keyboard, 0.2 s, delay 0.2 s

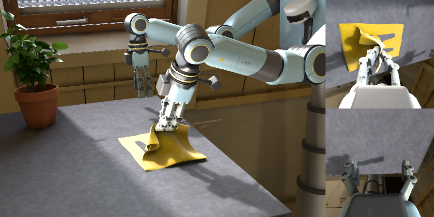R -88 323 1284, 0 100 0, -28 0 96, 104. L -12 309 899, -32 88 34, -26 -43 86, 3. Camera 380, -1 28 96, 100 5 0

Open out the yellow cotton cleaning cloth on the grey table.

L> x2
